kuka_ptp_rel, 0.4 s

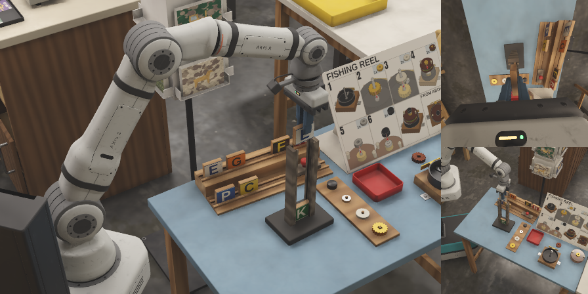R joints 46 27 83 0 70 -7, 463 -412 1104, -1 0 -100, 62 79 0, 12. Torso joints 511. Base. Camera -924 -716 2177, 73 27 -63, 33 -94 -3

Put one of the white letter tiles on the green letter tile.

PTP_REL {A1 0.00, A2 0.76, A3 1.76, A4 0.00, A5 -2.53, A6 0.00}
GRIP(0.0)
